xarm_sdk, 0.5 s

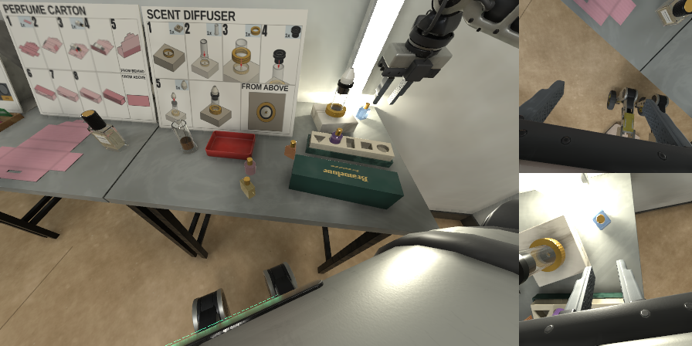R 414 -492 108, 16 -7 -98, -41 -91 0, 32. L 431 367 255, 0 0 -100, 0 -100 0, 110. Base. Head -20 52. Camera 111 -26 346, 58 -21 -78, -34 -94 0
right.set_servo_cartesian([414.1, -491.5, 107.5, -180.0, -10.2, -24.0])
right.set_gripper_position(245)
left.set_servo_cartesian([431.4, 367.0, 254.7, -180.0, 0.0, 0.0])
left.set_gripper_position(850)
base.move(0.0, 0.0, 0.0)
head.move(-20.0, 51.5)

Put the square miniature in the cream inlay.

right.set_servo_cartesian([471.0, -522.1, 85.0, -179.9, -11.8, -22.1])
left.set_servo_cartesian([431.5, 367.1, 254.6, -180.0, 0.0, 0.0])
head.move(-19.8, 51.5)
